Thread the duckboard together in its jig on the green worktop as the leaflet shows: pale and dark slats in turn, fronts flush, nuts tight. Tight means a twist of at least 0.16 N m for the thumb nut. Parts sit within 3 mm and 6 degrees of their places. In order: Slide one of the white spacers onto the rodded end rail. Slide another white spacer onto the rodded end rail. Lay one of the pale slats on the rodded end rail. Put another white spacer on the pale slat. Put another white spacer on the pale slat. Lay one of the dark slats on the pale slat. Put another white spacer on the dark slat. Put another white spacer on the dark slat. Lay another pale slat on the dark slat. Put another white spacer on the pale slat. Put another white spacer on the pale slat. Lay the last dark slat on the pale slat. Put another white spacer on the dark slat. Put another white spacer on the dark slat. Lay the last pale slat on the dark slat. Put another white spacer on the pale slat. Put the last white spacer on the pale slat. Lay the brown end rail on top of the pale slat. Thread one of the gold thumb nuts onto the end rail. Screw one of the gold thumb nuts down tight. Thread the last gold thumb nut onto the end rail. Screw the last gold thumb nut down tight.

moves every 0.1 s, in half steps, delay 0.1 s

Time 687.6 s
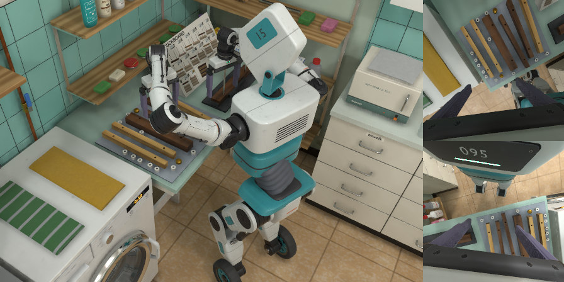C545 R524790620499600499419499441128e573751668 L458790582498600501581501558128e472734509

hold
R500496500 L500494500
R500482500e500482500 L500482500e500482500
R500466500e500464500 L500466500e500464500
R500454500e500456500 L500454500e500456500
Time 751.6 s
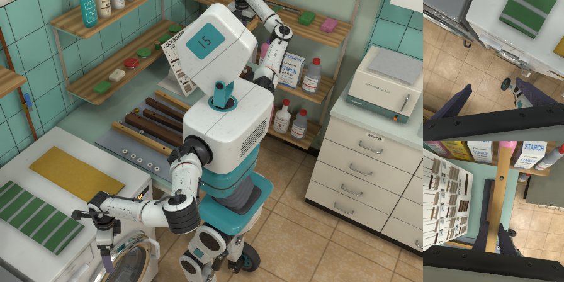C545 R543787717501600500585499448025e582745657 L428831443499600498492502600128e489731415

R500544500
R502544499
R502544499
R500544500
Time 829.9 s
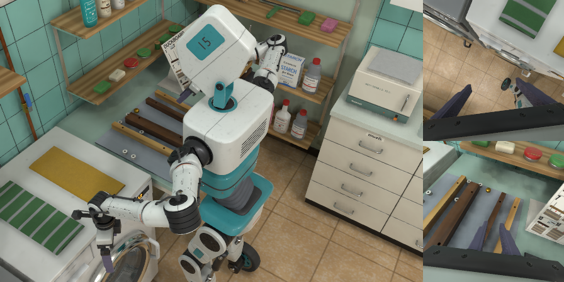C545 R474833654446582519532499595034e578757660 L428831443499600498492502600128e490731415

R424514446502496503500
R430512443502496503506
R432510439500496504500e408504499
R436512435500496504500
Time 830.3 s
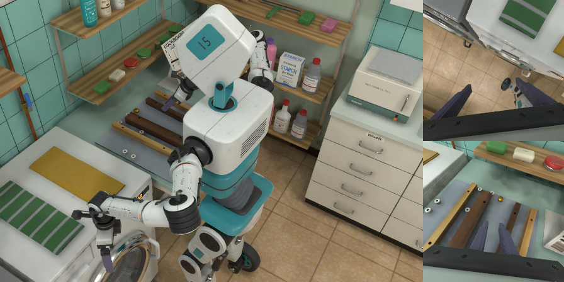C545 R455836641444581518529499596030e556756663 L427831443499600498492502600128e490731415

R442514432502496503500
R445514430501496502500e417516482
R448512426499496503500
R453510423500496504500e420518471
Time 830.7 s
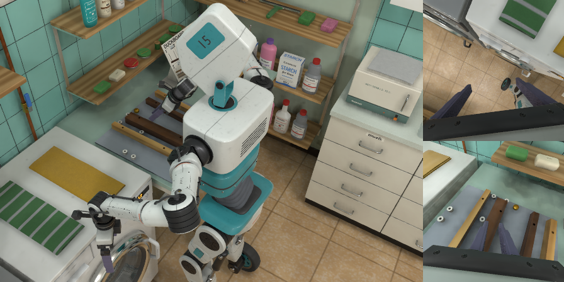C545 R443839628442580517527499596030e536759660 L428831443499600498492502600128e489731415

R457512419500496504500
R461510417500496504500
R465512416501496502500e429518459
R470508414501496502500
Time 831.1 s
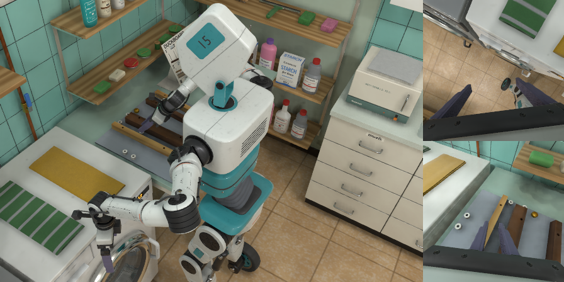C545 R431842608439578515524500597030e519764653 L428831443499600498492502600128e489731415

R474508412501496502500
R479512413499496503500e442520450
R483518425499496503500
R490528444
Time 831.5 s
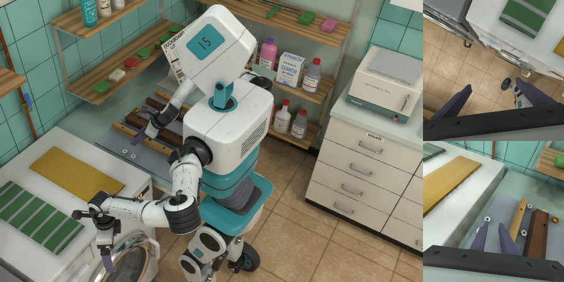C545 R425844589438577514521499598030e504768642 L428831443499600498492502600128e490731415

R495536466501498502500
R497532486
R498524497
R500514500
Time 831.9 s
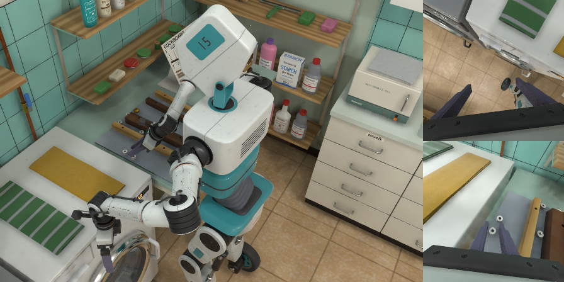C545 R424851581437577513520499598030e499774636 L428831443499600498492502600128e490731415

hold
hold
R501504502
R500510504497500499500
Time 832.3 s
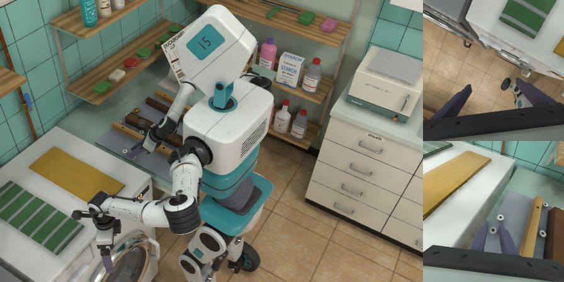C545 R424853581437576513520499598030e499775635 L428831443499600498492502600128e490731415

R500514504
R499516503500500500500
R500516500
R499514498
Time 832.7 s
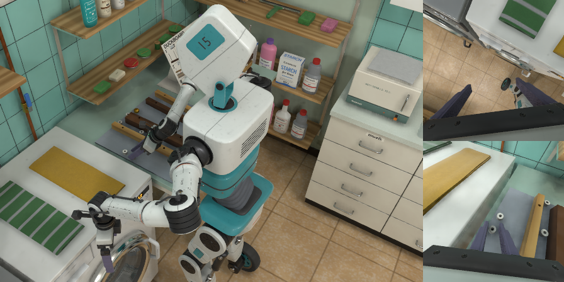C545 R424856581437577513520500598030e500777636 L428831443499600498492502600128e490731415

R500512500
R500508500
R500504500
hold
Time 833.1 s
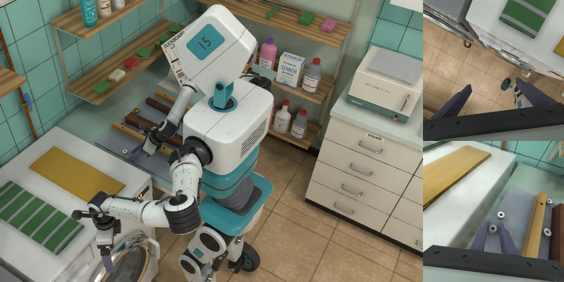C545 R423858581437577513520500598030e500779635 L428831443499600498492502600128e490731415

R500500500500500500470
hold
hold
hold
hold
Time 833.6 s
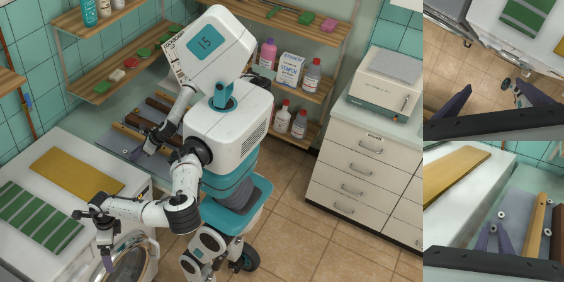C545 R424858581437577513520500598020e500779635 L428831443499600498492502600128e490731415

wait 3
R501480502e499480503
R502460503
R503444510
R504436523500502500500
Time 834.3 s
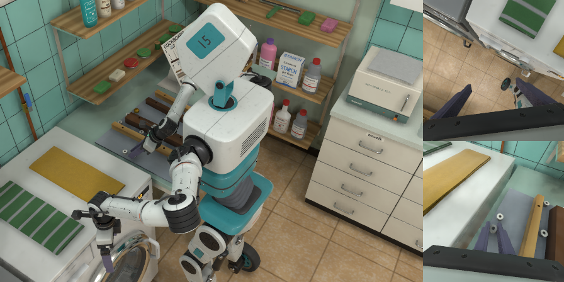C545 R424855581437577513520500598020e500775636 L427831443499600498492502600128e489730415

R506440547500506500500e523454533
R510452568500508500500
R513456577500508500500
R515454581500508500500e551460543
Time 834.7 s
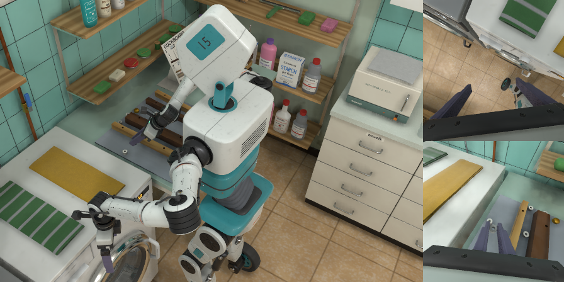C545 R425843589437576514522500597021e505767643 L428831443499600498492502600128e490731415

R516456578502508499500
R518458574502508499500
R526458575500508500500
R528456576500508500500e566468532
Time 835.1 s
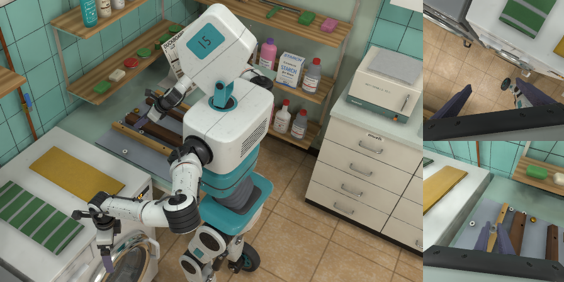C545 R428833606438577518528500596020e517759652 L428831443499600498492502600128e489731415

R532456574500508500500
R535456572499510498500
R539458570499510498500e571474520
R542460568502508499500
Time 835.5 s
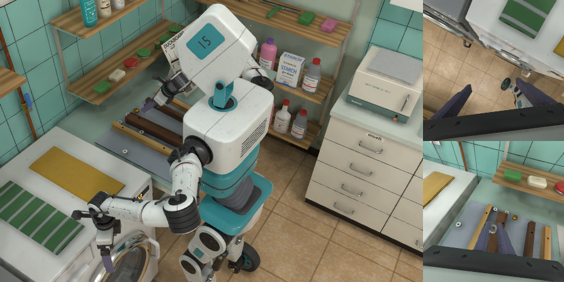C545 R436822625440577522535500594020e533753659 L428831443499600498492502600128e489731415

R546458566502508499500
R548456565500510500500
R548458562500510500500
R552460556500510500500e573490500
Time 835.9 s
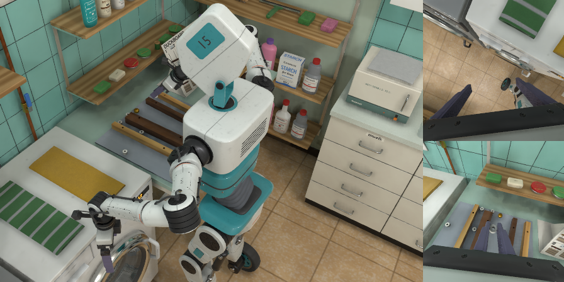C545 R445813638441577526540500592020e550750662 L428831443499600498492502600128e489731415

R555456554502510499500
R559454552501508497500
R562454550499508498500
R565452546500510500500
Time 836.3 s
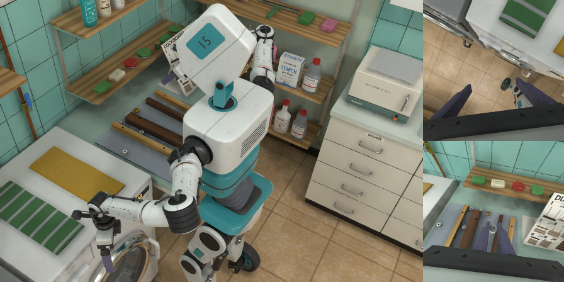C545 R458802651443577530547500588020e567749661 L428831443499600498492502600128e489731415

R566454541500510500500
R569454537500510500500
R572454531501510497500
R574452526501510497500
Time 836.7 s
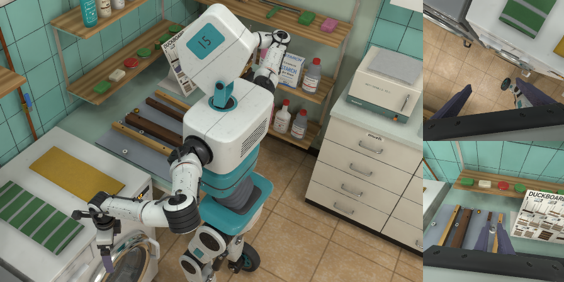C545 R473792661445576534553500585020e584753658 L428831443499600498492502600128e489731415

R571450520500510500500
R571450518500510500500
R572450515499510498500
R574450514499512498500
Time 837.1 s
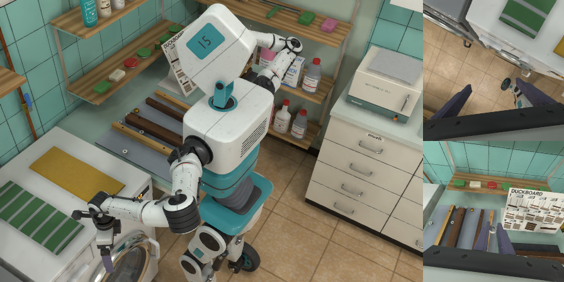C545 R489781665448576538559500581020e595758652 L428831443499600498492502600128e489731415

R572452515501512497500
R568458519501512497500
R554470539500512500500
R539482558500512500500
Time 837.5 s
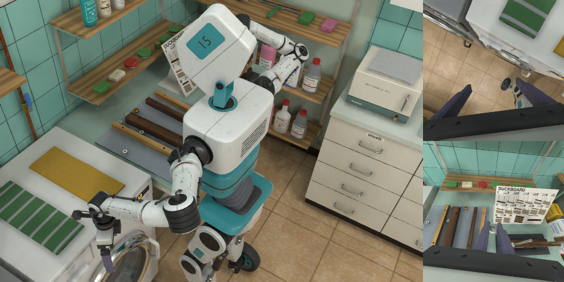C545 R505771669451577542565500576020e602762649 L428831443499600498492502600128e489731415

R533492576500514500500
R531500586502516499500e503510496
R534504586502514499500
R536502585502514499500
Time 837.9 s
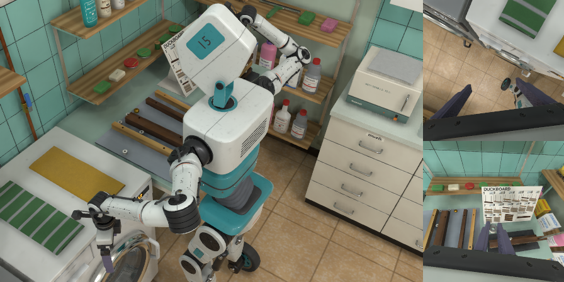C545 R513769684456577546572500569020e604764647 L428831443499600498492502600128e489731415

R538500584502514499500
R539500583500514500500
R543500581501514502500
R548500579503514501500
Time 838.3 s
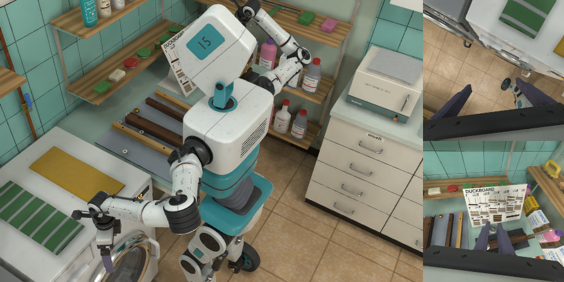C545 R522769703461577550579500562020e604765647 L428831443499600498492502600128e490731415

R552502577502514499500
R552502577502512499500
R555502575502512499500e495504503 Le499500498
R559502570502514499500
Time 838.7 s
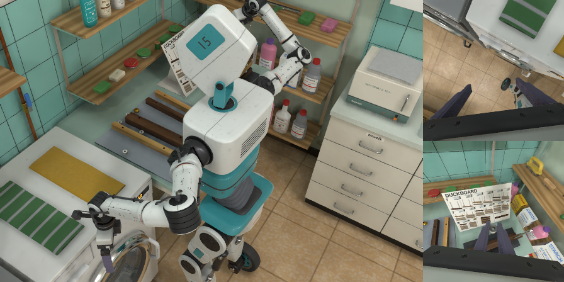C545 R531769718465577553584500555020e604764647 L428831443499600498492502600128e490731415

R563502568503514501500
R564504565502512499500
R561502560500512500500
R557504553502512499500
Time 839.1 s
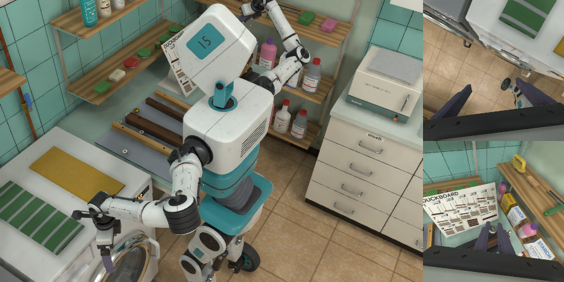C545 R545770733470577556588500547020e603764648 L428831443499600498492502600128e489731415

R541512537502508499500
R525520520
R512522509502502499500
R503516501
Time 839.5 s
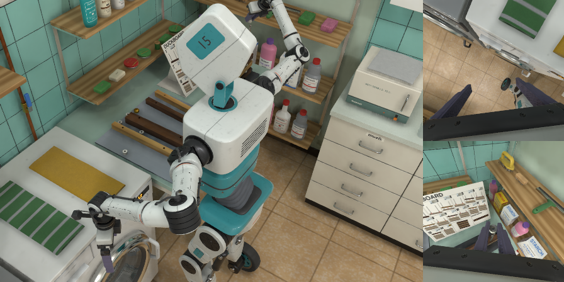C545 R556773744474577558591500541020e602763648 L428831443499600498492502600128e489731415

R499508498
hold
hold
hold
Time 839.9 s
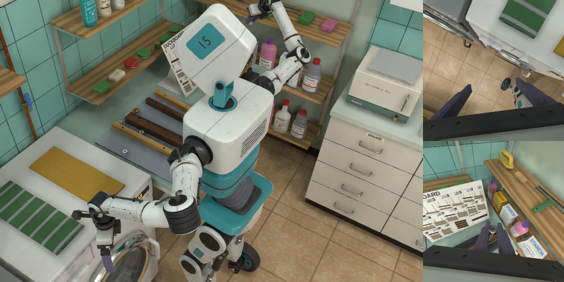C545 R556775744475577559591499540020e604764647 L428831443499600498492502600128e489731415

R502500499
R505502497499500503500
R506506499
R504510500
R502510499
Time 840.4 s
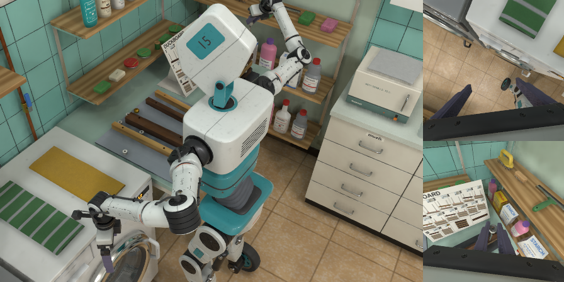C545 R557776744474577559591501540020e604765647 L428831443499600498492502600128e489731415

R500508500
R500508500
R500510500
R500510500
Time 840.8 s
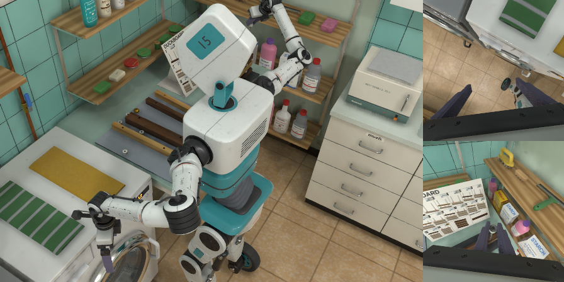C545 R557778743474577559592500540020e605765646 L428831443499600498492502600128e489731415

R500510500
R499510498
R499510498
R500510500
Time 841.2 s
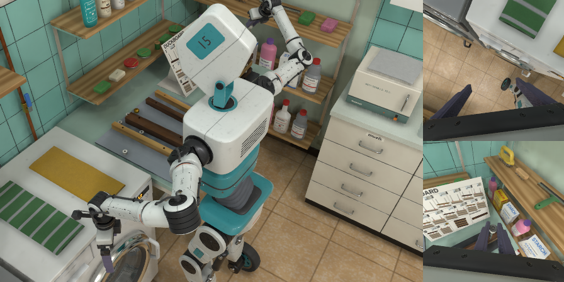C545 R557780743474577559592500540020e606766645 L428831443499600498492502600128e489731415

R501510502e498508501
R502510499
hold
hold
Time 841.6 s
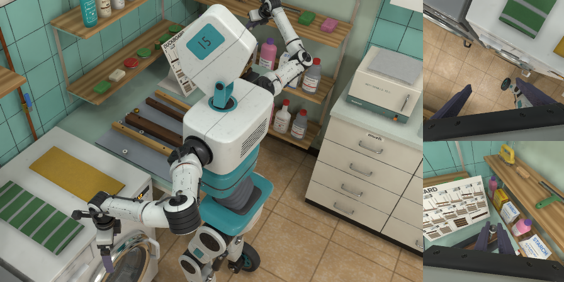C545 R557782743474577559591500540020e606768645 L428831443499600498492502600128e490732415

hold
R500508500499500498500
R500522500
R498536501
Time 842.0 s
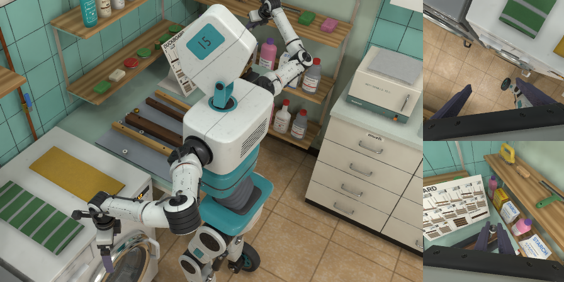C545 R557784743474577558591500540020e606768645 L428831443499600498492502600128e490732415

R500546500
R500552500
R500554500500500500500
R500556500
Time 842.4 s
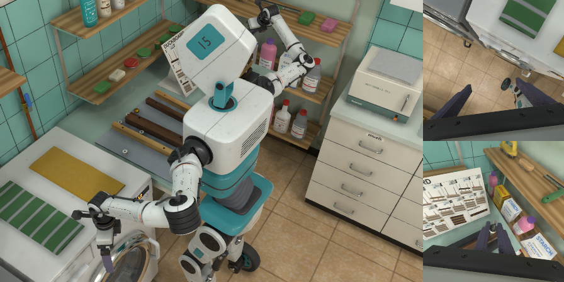C545 R557793743474577558592500540020e609770642 L428831443499600498492502600128e490732415

R502556499
R502554499
R502554499
R502556499
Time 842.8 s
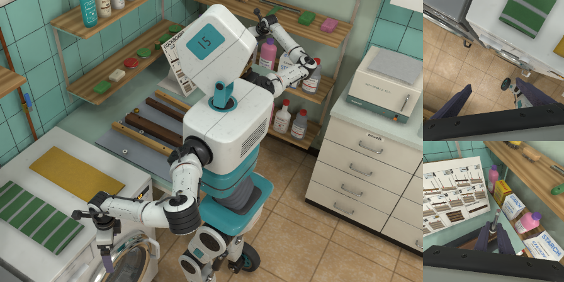C545 R557805743475577558592500540020e611771640 L428831443499600498492502600128e490732415

R502556499
R502554499
R502554499
R502548499
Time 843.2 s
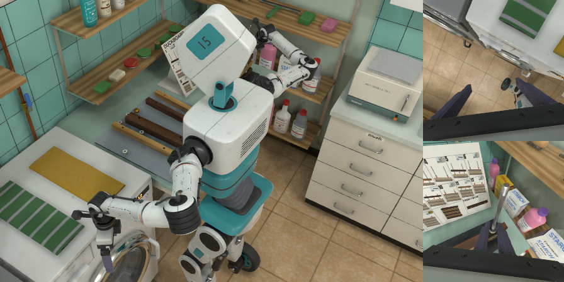C545 R557817743474577559591500540020e612772639 L428831443499600498492502600128e490732415

R502538499
R502522499
R502508499
hold
